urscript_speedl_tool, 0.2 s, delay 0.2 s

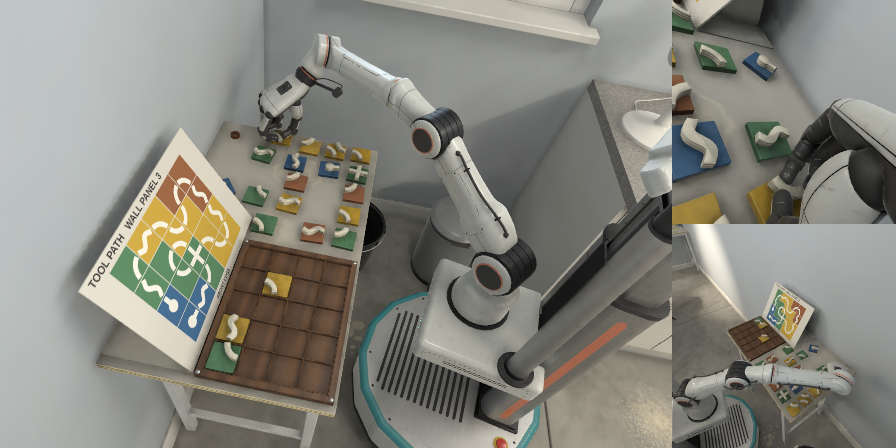R -73 918 1067, -5 100 -3, -87 -6 -48, 0, tips 25 50 154, 26 79 156, 9 62 96, -14 57 86, -30 57 78. Base. Camera 930, 9 77 63, 99 -11 0

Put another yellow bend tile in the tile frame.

speedl(in_tool([0.081, 0.031, -0.093, -0.01, 0.01, -0.26]), a=5)
rq_move(255)
set_thumb([0.000, 0.000, 0.000])
set_index([0.000, 0.000, 0.000])
set_middle([0.000, 0.000, -0.012])
set_ring([-0.004, 0.003, -0.011])
set_little([-0.002, 0.004, -0.009])
set_base([0.000, 0.000, 0.00])
